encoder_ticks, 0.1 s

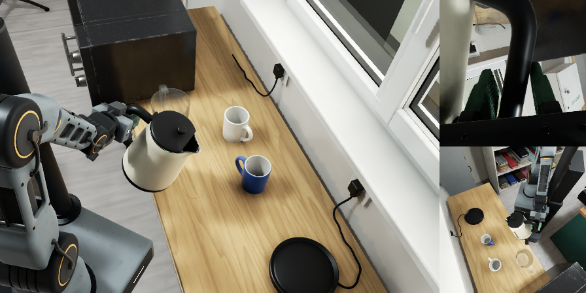R joints -106 2 144 22 -28 -6, -22 419 251, -6 87 -50, -99 0 12, 39. Torso joints 530. Camera 452 -179 1053, -21 60 -77, 90 42 7
847,2074,3688,2302,1729,1979,39,530

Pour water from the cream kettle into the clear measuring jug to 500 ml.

851,2046,3688,2155,1765,2084,0,531
